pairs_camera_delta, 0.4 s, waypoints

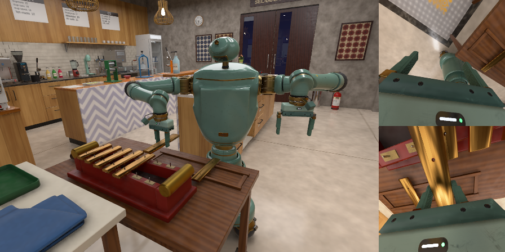R -127 83 989, 3 94 33, -86 -15 50, 45. L 435 25 869, 3 94 33, -98 -4 19, 110. Base. Camera 555, -3 -95 -32

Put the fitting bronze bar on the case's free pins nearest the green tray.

R: position x=-38 y=+41 z=-119 rotation rx=-0.9 ry=-0.6 rz=+0.2 grip=-10 | L: position x=+0 y=+0 z=+1 rotation rx=+0.0 ry=+0.0 rz=+0.1 | base forward=+0 left=+0 turn_left=+0.0
